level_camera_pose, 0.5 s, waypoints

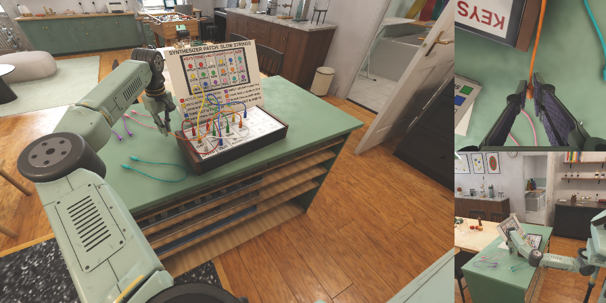R -238 422 584, -3 100 3, -65 0 -76, 11. Base. Head -26 43. Camera 471, 0 68 73, 100 0 0
R440606396497600503435500424011 B500500500 E500500

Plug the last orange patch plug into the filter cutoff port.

R447583376499600500482500402000
